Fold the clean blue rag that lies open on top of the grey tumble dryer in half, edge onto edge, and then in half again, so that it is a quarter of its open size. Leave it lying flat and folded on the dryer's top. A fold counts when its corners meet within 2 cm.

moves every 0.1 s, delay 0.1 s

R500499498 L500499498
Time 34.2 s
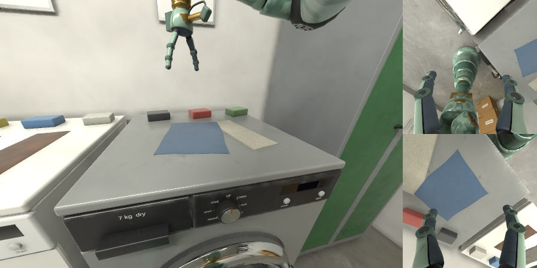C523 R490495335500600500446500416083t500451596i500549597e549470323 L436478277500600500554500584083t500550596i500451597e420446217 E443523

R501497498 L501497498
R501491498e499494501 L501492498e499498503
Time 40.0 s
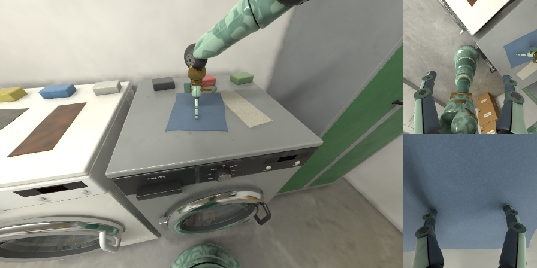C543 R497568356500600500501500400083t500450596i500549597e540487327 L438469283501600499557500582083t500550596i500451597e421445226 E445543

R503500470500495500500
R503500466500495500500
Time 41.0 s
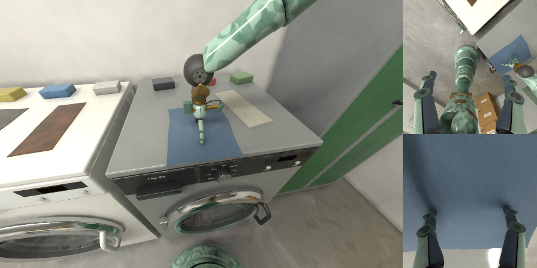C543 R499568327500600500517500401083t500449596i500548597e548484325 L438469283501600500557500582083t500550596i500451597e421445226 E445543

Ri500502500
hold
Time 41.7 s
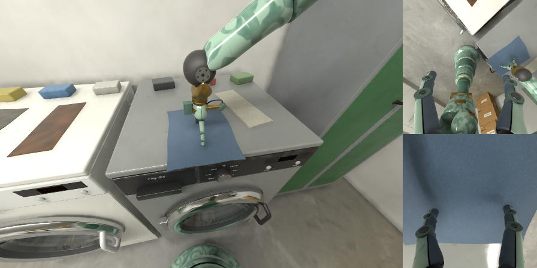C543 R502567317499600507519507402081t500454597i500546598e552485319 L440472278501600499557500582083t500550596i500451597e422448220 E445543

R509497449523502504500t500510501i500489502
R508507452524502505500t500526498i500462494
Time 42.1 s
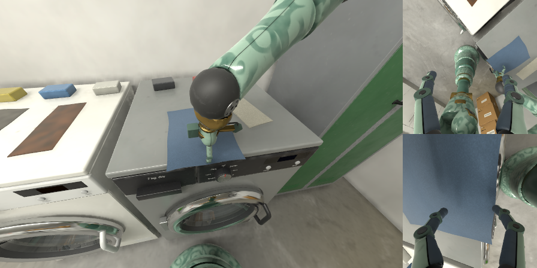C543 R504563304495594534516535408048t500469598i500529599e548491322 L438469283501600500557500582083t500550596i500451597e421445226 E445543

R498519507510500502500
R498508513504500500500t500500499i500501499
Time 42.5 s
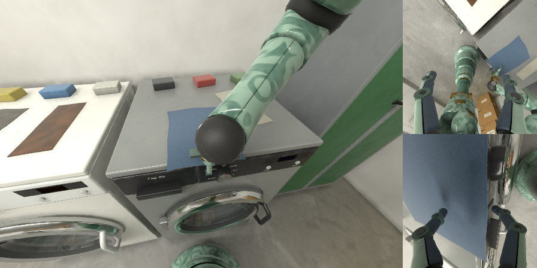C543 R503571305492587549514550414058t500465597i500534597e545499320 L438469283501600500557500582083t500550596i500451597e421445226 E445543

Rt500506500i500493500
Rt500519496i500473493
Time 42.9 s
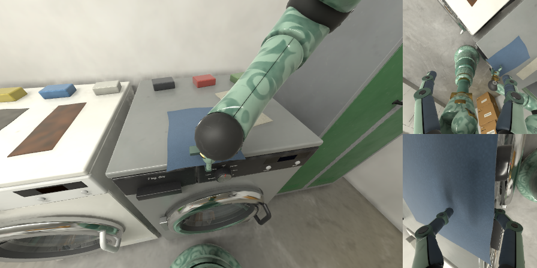C543 R503570306492587549514550414035t500476596i500522596e545499320 L438469283501600500557500582083t500550596i500451597e421445226 E445543

Rt500491501i500510501
Ri500506500
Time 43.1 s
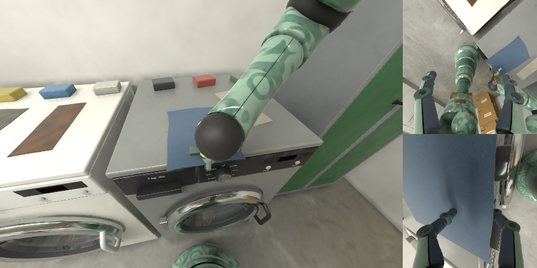C543 R503570306492587549514550414037t500475596i500524597e545499320 L438469283501600500557500582083t500550596i500451597e421445226 E445543

Ri500502500
R500498497t500505500i500495500
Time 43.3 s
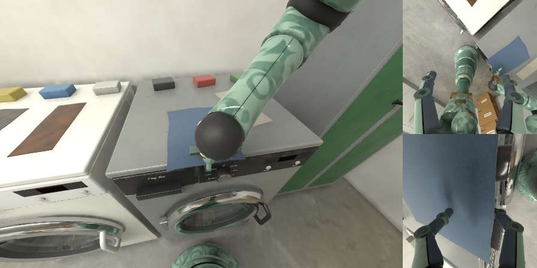C543 R503570306492587549514550414045t500472596i500528597e545499320 L438469283501600500557500582083t500550596i500451597e421445226 E445543

R500495496501500500500i500495500
R500493495t500505500i500495500
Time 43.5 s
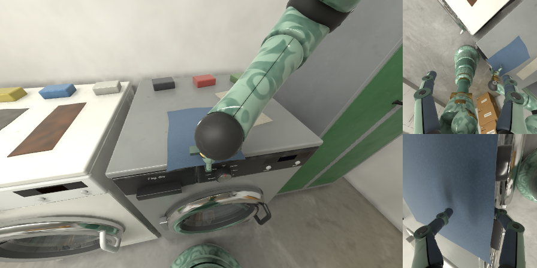C543 R503570305492587549514550414041t500474596i500527597e545499320 L438469283501600500557500582083t500550596i500451597e421445226 E445543

R501494496t500505500i500495500
R501495497t500505500i500495500
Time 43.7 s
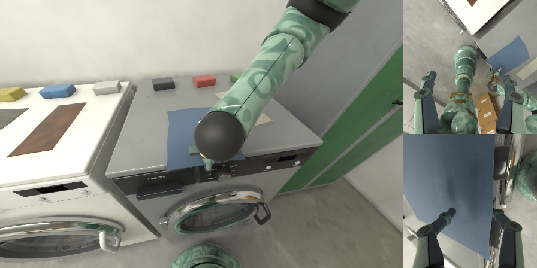C543 R503569305492586550514550415036t500477596i500524597e546499320 L438469283501600500557500582083t500550596i500451597e421445226 E445543

R500495497t500505500i500495500
R500496498t500504500i500495500
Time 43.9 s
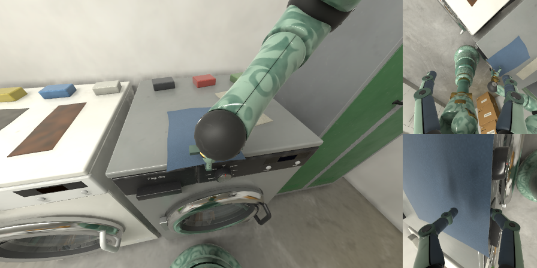C543 R503568305492586550514550415031t500480596i500522597e546498320 L438469283501600500557500582083t500550596i500451597e421445226 E445543

R501498498t500504500i500495500
R501499497t500504500i500495500
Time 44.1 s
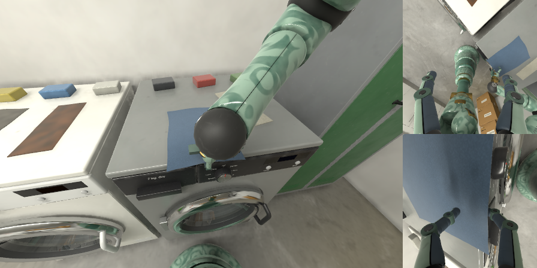C543 R503567304492586550514550415026t500482596i500519597e546498320 L438469283501600500557500582083t500550596i500451597e421445226 E445543

R501500496t500504500i500495500
R500500496t500504500i500495500
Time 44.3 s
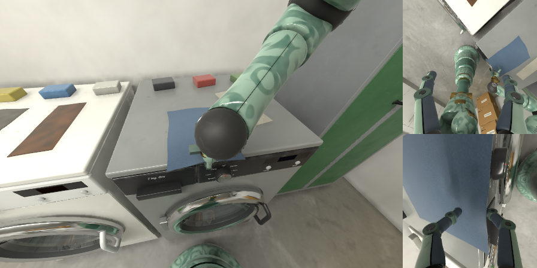C543 R503567304492586550514550415019t500485596i500516597e546499320 L438469283501600500557500582083t500550596i500451597e421445226 E445543

R500501496t500504500i500495500
Rt500504500i500495500
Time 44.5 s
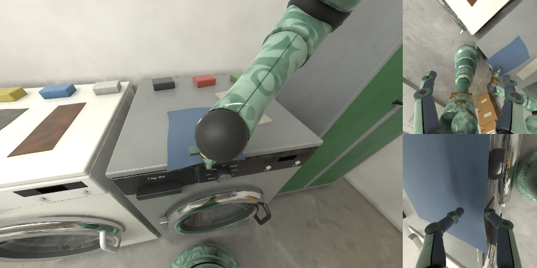C543 R503567303492586550514550415015t500487596i500513597e546499320 L438469283501600500557500582083t500550596i500451597e421445226 E445543

R501500498t500504500i500495500
R501496500497500499500t500504500i500495500
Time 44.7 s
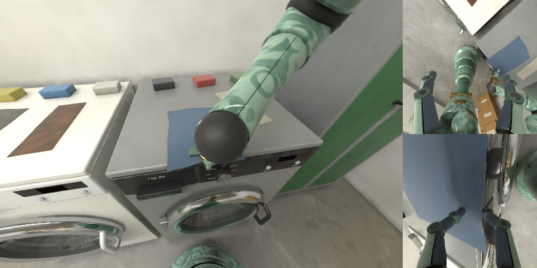C543 R503568303492586550514550415010t500490596i500511597e545499320 L438469283501600500557500582083t500550596i500451597e421445226 E445543

R500490503491500499500t500504500i500494500
R499486507487500498500t500504500i500494500
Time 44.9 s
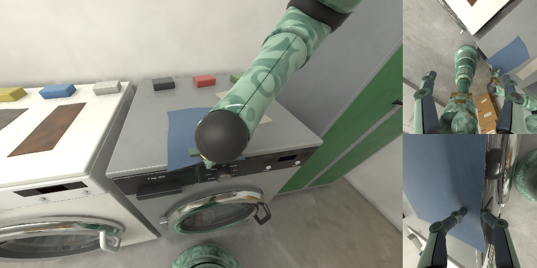C543 R503567303493588547514547413004t500493596i500507597e547496321 L438469283501600500557500582083t500550596i500451597e421445226 E445543

R498484510484499497500t500504500i500494499
R498484513482499497500t500505500i500493499
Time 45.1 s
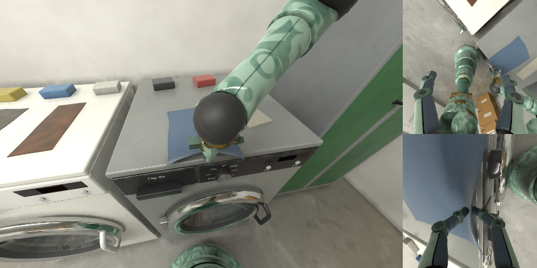C543 R503565305494592540514540410001t500494596i500505597e548493322 L438469283501600500557500582083t500550596i500451597e421445226 E445543

R498485515482500497500t500506499i500493499
R497487518482500497500t500507499i500492499
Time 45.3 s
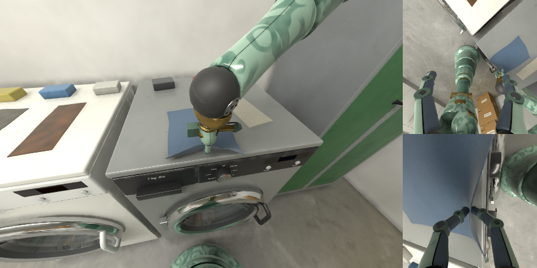C543 R503561307496596527516527405000t500494597i500505598e550487323 L438469283501600500557500582083t500550596i500451597e421445226 E445543

R496489521482500497500t500505498i500494497
R496490524482500497500t500511495i500485492
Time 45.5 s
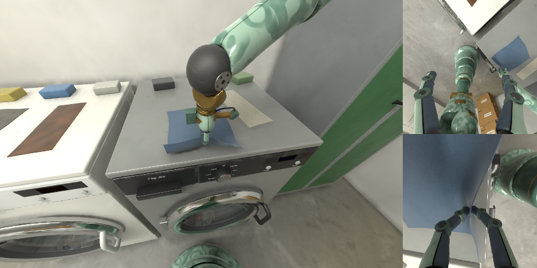C543 R502559311498599514516514402000t500494598i500505599e552482324 L438469283501600500557500582083t500550596i500451597e421445226 E445543

R496491527482500497500t500516491i500477486
R495493532484500497500t500519489i500473483
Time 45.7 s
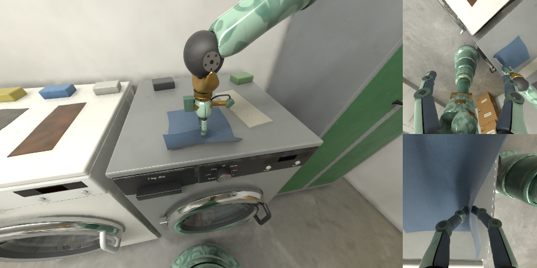C543 R501557316500600501516501401000t500495598i500505599e553479324 L438469283501600500557500582083t500550596i500451597e421445226 E445543

R493496537487500498500
R493499540490500498500
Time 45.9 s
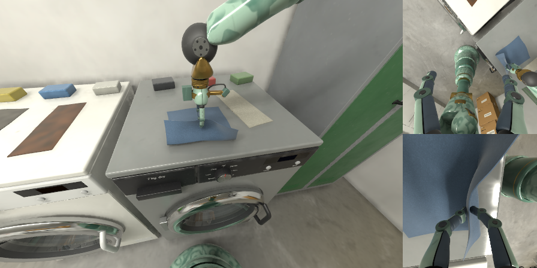C543 R500555323502599489516489402000t500495598i500504599e552478325 L438469283501600500557500582083t500550596i500451597e421445226 E445543

R493501541492500499500
R494504538494500499500
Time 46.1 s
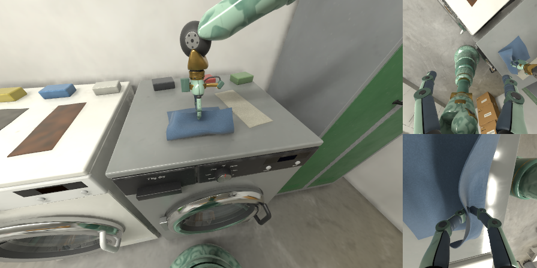C543 R499555332503598481515481403000t500495598i500504599e549480326 L438469283501600500557500582083t500550596i500451597e421445225 E445543

R495510533
R495515528499500500500
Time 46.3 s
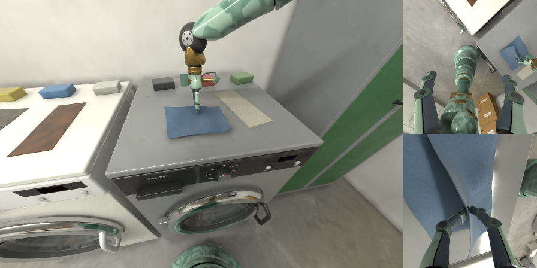C543 R498559337504597476515475404000t500495598i500504599e544487322 L440472278501600500557500582083t500550596i500451597e422448220 E445543

R496517524
R498516519
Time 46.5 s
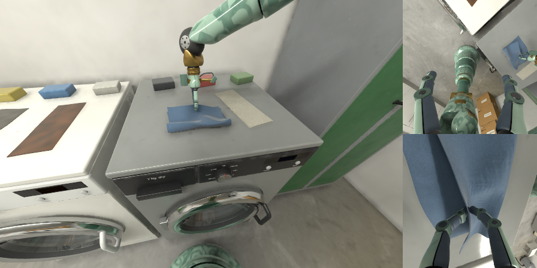C543 R497562342504597475515475404000t500495598i500504599e541489322 L440472278501600500557500582083t500550596i500451597e422448220 E445543

R499513513
R499508507
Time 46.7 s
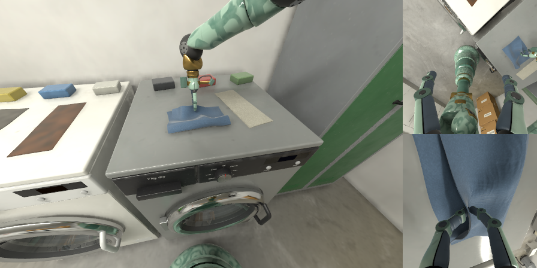C543 R496567347503597475515475404000t500495598i500504599e535493322 L440472278501600500557500582083t500550596i500451597e422448220 E445543

R500503503
hold
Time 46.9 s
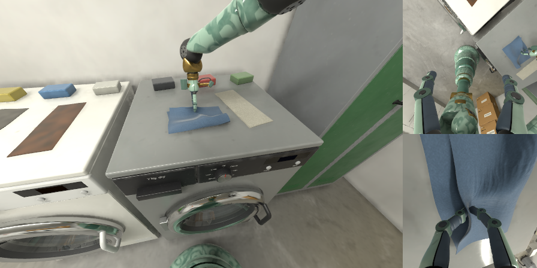C543 R496568349504597475515475404000t500495598i500504599e534494321 L440472278501600500557500582083t500550596i500451597e422448220 E445543

hold
hold
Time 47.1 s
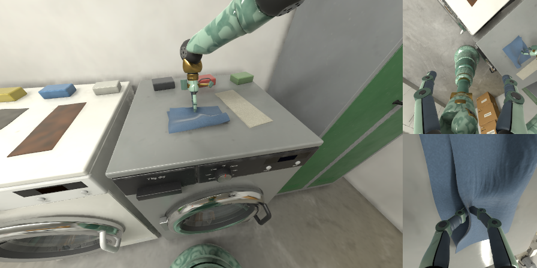C543 R496568349504597475515475404000t500495598i500504599e534494321 L440472278500600500557500582083t500550596i500451597e422448220 E445543

hold
R500499498
R500498497
hold
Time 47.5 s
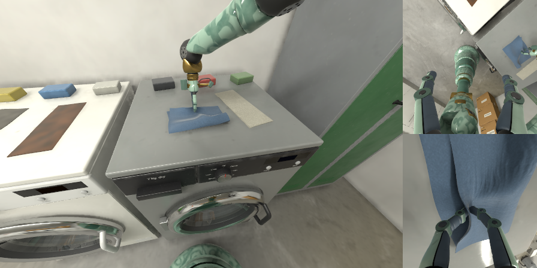C543 R496568349504597475515475404000t500495598i500504599e534494321 L440472278501600500557500582083t500550596i500451597e422448220 E445543

R501498498
hold
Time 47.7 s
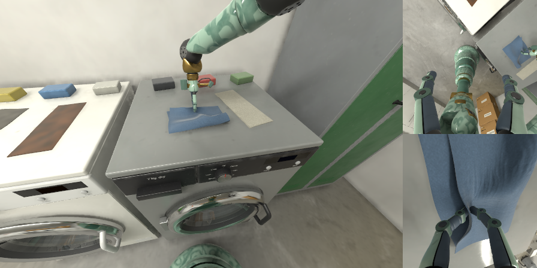C543 R496568349504597475515475404000t500495598i500504599e534494321 L440472278501600500557500582083t500550596i500451597e422448220 E445543

hold
R500491498500497500500
R500483499500495500500
